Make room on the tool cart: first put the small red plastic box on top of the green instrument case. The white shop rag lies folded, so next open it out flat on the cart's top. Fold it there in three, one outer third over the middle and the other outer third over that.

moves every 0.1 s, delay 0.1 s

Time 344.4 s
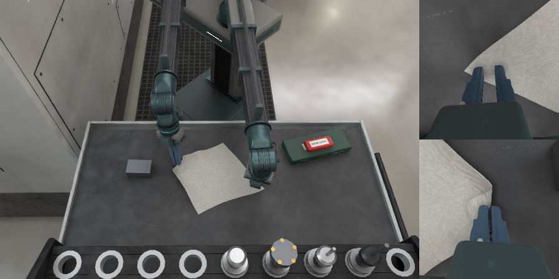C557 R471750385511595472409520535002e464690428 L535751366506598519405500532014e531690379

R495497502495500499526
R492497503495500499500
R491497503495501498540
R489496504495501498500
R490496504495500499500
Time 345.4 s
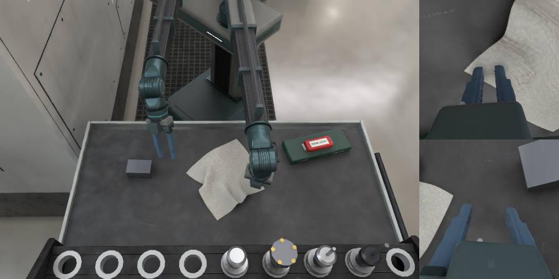C557 R461742389514583446410534528042e453690448 L536751366506598519405500532014e531690379

R492489503492500498500
R496494502495500499500
R499498501
hold
hold
hold
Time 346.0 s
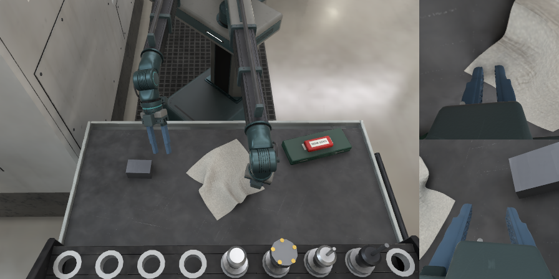C557 R459739389516578439411538525042e451690453 L536751366506598519405500532014e531690379

hold
hold
R501501501
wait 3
R513503495500497505491
R527505490501494511477
R536509486503491516500
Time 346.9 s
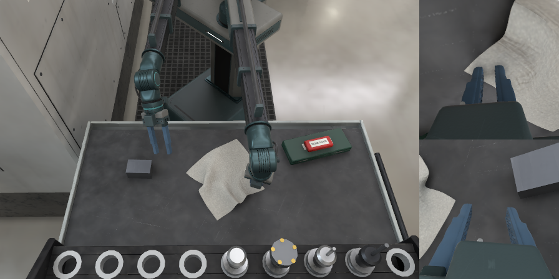C557 R463740388514579440408533522042e458690449 L536751366506598519405500532014e531690379

R538512485507488518472
R540517485512483517500
R537518486516481514500
R525515490515485509500
R513510496512491505500
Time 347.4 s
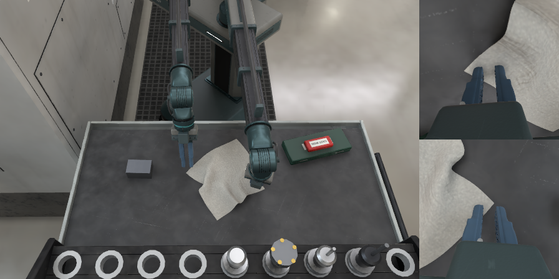C557 R484747379503592460400502498014e479690428 L536751366506598519405500532014e531690379

R505505500506496502500
R502502501
hold
hold
R499503500504500500500
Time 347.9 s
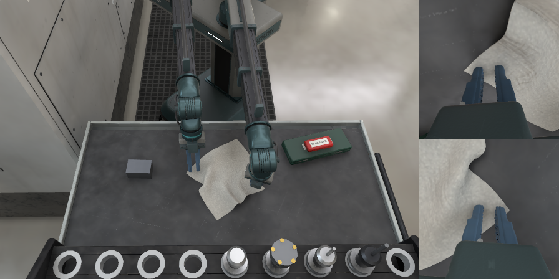C557 R486749378502595468400500492014e481690424 L536751366506598519405500532014e531690379

R500505500508500501500
R500505500508500501500
R500504501506500501500
R499503501505500500500
R500502501504500500500
